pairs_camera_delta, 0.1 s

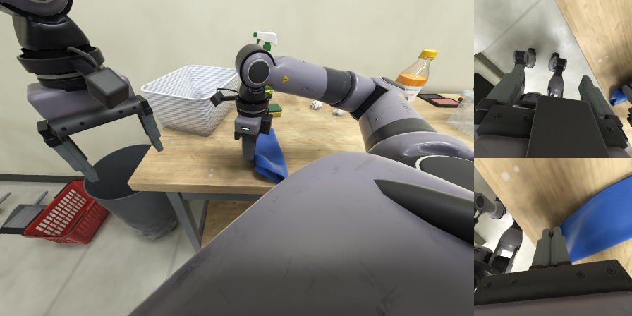R 32 -14 441, 1 72 69, 30 -66 69, 5. L -188 -4 280, 0 73 68, 73 -47 50, 94. Camera 351, 0 -73 -68

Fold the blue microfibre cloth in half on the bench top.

R: position x=-13 y=+16 z=+16 rotation rx=-0.1 ry=+0.0 rz=-0.1 grip=-5 | L: position x=+0 y=+0 z=+0
